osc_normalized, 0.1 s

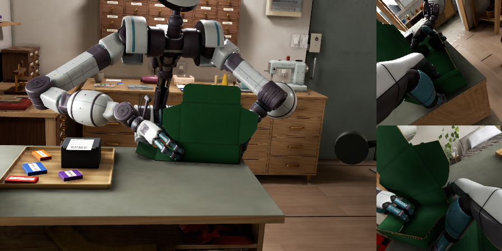R 695 -102 895, 19 86 -47, 98 -22 0, 119, tips 21 -27 143, 30 143 144, 6 141 146. L 747 96 886, 0 0 -100, 20 98 0, 26, tips 20 -35 154, 30 -82 154, 6 -82 154. Base. Camera 2173 -510 1361, -93 27 -24, 27 96 6

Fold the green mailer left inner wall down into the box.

[0.003, -0.002, 0.000, 0.000, 0.000, 0.000, -1.00, 0.000, 0.000, 0.000, -0.003, -0.006, 0.003, 0.000, -0.008, 0.006, 0.000, 0.000, 0.000, 0.000, 0.000, 0.000, 0.62, 0.000, 0.000, 0.000, 0.000, 0.000, 0.000, 0.000, 0.000, 0.000, 0.000, 0.000, 0.000]
